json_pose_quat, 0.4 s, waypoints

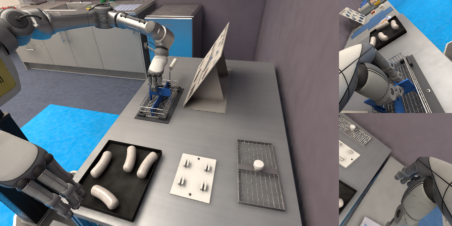R 585 -220 258, 0 0 -100, 100 0 0, 104, tips 9 -10 133, 25 112 135, 7 113 135, -11 113 131. L 540 399 79, -6 -8 -99, -6 100 -8, 0, tips 17 -42 134, 26 -56 135, 7 -58 135, -12 -47 60. Base. Camera 873 -338 583, -27 73 -63, 95 29 -7
{"right": {"position": [0.585, -0.220, 0.258], "rotation": [0.001, -0.707, -0.707, 0.001], "gripper": 0.104, "thumb": [0.009, -0.010, 0.133], "index": [0.025, 0.112, 0.135], "middle": [0.007, 0.113, 0.135], "ring": [-0.011, 0.113, 0.131]}, "left": {"position": [0.540, 0.399, 0.079], "rotation": [0.032, 0.027, -0.998, 0.040], "gripper": 0.000, "thumb": [0.017, -0.042, 0.134], "index": [0.026, -0.056, 0.135], "middle": [0.007, -0.058, 0.135], "ring": [-0.012, -0.047, 0.060]}, "base": [0.000, 0.000, 0.000]}

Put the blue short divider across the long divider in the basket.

{"right": {"position": [0.584, -0.220, 0.258], "rotation": [0.000, -0.707, -0.707, 0.000]}, "left": {"position": [0.541, 0.400, 0.070], "rotation": [0.034, 0.027, -0.998, 0.039], "gripper": 0.001, "thumb": [0.019, -0.053, 0.130], "index": [0.024, -0.050, 0.133], "middle": [0.006, -0.052, 0.133]}}
